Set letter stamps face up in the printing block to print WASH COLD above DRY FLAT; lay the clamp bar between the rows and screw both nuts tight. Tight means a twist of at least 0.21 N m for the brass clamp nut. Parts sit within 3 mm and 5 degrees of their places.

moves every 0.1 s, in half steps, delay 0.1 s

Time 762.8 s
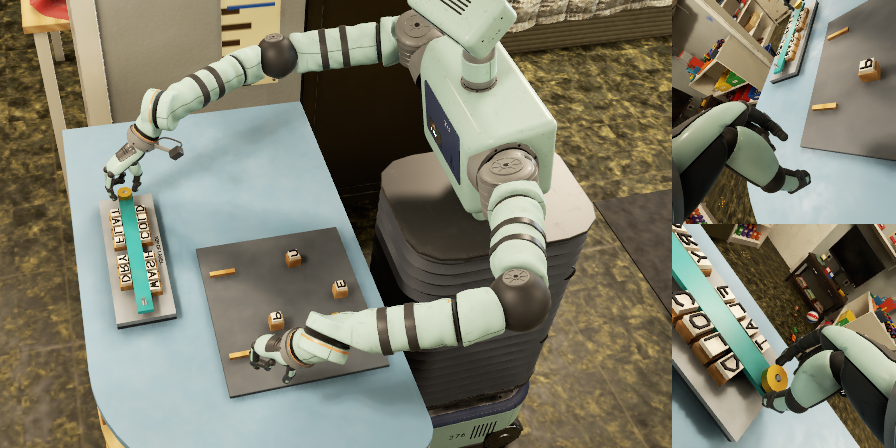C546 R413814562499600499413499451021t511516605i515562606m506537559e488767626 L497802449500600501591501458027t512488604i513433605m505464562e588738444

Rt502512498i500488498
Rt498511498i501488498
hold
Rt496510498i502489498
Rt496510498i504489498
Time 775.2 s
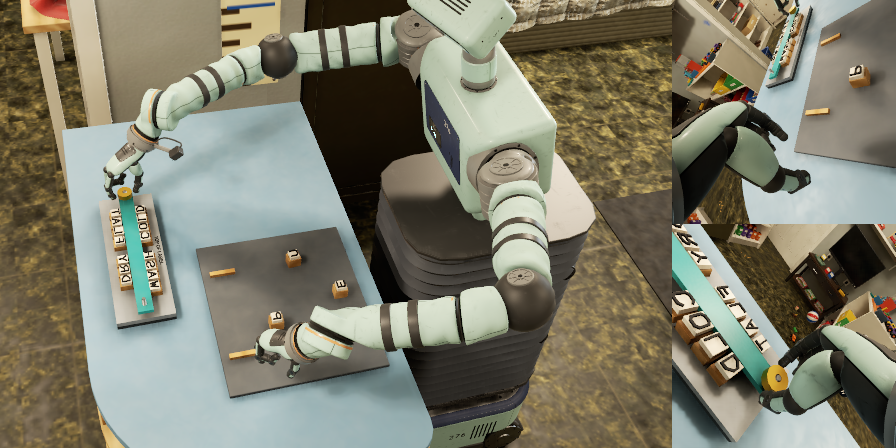C546 R413814562499600499413499451022t513516604i513563605m506536562e488767626 L499802453500600501590501456027t512488604i513433605m505464562e590737444

L538498561500512500500
L541498564500514500500
L543498564500514500500
L544498566501514497500
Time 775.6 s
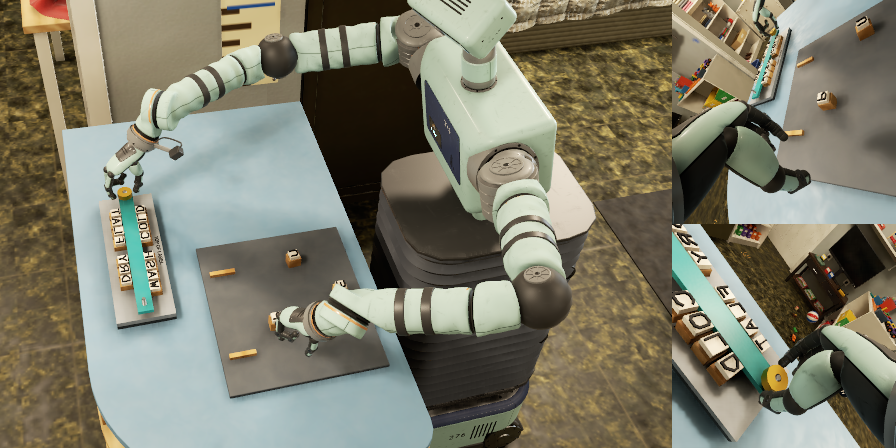C546 R413814562499600499413499451021t513515604i513563605m506536563e488767626 L507802466499600500585501447027t512488604i513433605m505464562e596735444

L542498566501516497500
L542498566500516500500
L543500568502514499500
L539506563502510499500
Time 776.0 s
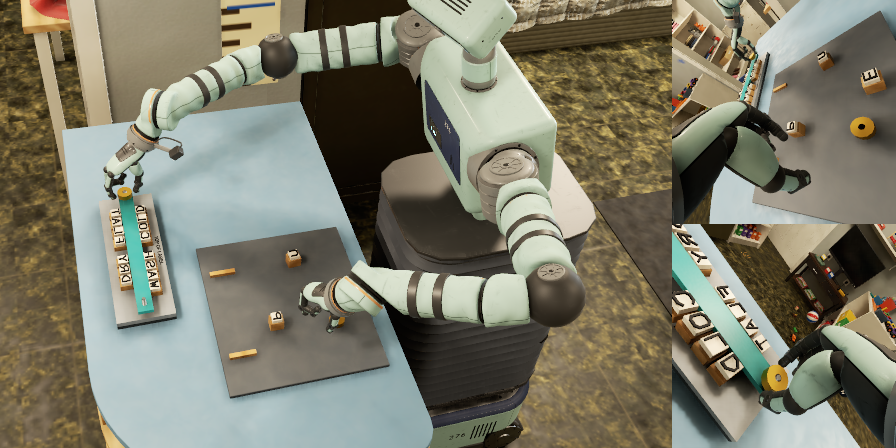C546 R413814562499600499413499451021t513515604i513563605m506536563e488767626 L516803480500600500578500438027t512488604i513433605m505464562e600734444

L533514557500506500500
L525518545499504498500
L519518532
L512510519
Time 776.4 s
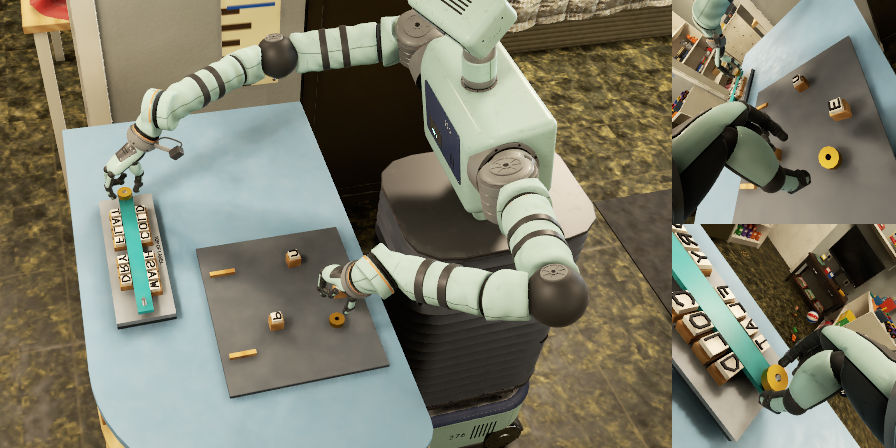C546 R413814562499600499413499451021t513515604i513563605m506536563e488767625 L524806492500600500575500434027t512488604i513433605m505464562e600735444

L507502508
hold
hold
L501498502
